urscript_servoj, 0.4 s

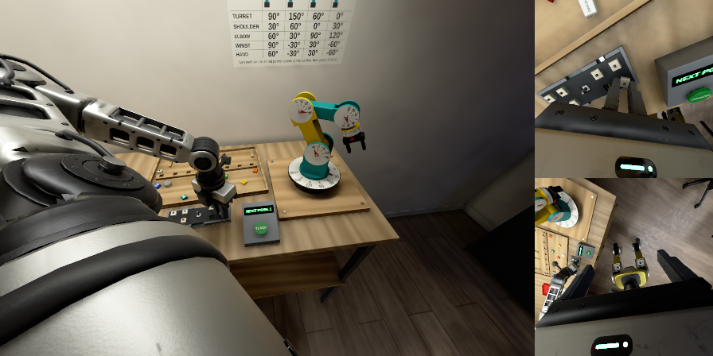R joints 156 -5 -140 47 -12 111 -146, 402 -41 536, 0 0 -100, 0 -100 0, 110. L joints 42 104 -75 135 74 -61 53, 228 384 44, 0 0 -100, 28 -96 0, 15. Torso joints 463. Base. Head 45 43. Camera 99 59 482, 52 52 -68, 71 -71 0
servoj([2.7265, -0.0862, -2.4459, 0.8126, -0.2141, 1.9437, -2.5452]) # right
rq_move(0) # right
servoj([0.7411, 1.8129, -1.3109, 2.3502, 1.2949, -1.0578, 0.9174]) # left
rq_move(221) # left
set_torso([0.463])
set_base([0.000, 0.000, 0.0000])
set_head([0.7845, 0.7511])

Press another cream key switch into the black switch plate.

servoj([0.7480, 1.8077, -1.3149, 2.3532, 1.2924, -1.0630, 1.3810]) # left
rq_move(237) # left
set_base([0.000, 0.000, 0.0001])
